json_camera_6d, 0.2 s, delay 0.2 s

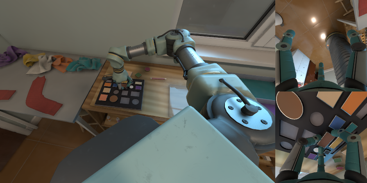R -99 -32 708, 2 58 82, 14 -81 57, 39, tips 0 -7 146, 34 20 145, -32 18 145. L -647 167 193, 0 58 81, 20 -79 57, 142, tips 0 82 147, 71 -41 147, -71 -41 147. Base. Head -34 54. Camera 598, 0 -58 -81
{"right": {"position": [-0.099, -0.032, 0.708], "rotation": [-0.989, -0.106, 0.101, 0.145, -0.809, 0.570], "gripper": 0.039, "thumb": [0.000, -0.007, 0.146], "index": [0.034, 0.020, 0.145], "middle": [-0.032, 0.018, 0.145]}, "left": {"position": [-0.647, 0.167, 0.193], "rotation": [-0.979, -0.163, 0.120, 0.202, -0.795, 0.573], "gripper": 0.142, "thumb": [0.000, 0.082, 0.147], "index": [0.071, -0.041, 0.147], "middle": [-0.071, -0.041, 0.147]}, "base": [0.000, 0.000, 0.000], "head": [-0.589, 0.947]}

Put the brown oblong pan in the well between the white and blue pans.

{"right": {"position": [-0.099, -0.030, 0.711], "rotation": [-0.989, -0.107, 0.101, 0.145, -0.808, 0.570], "gripper": 0.024, "thumb": [0.000, -0.007, 0.146], "index": [0.023, 0.018, 0.143], "middle": [-0.021, 0.016, 0.143]}, "left": {"position": [-0.647, 0.167, 0.193], "rotation": [-0.979, -0.163, 0.119, 0.202, -0.795, 0.573], "gripper": 0.142, "thumb": [0.000, 0.082, 0.147], "index": [0.071, -0.041, 0.147], "middle": [-0.071, -0.041, 0.147]}, "base": [0.000, 0.000, 0.000], "head": [-0.589, 0.947]}
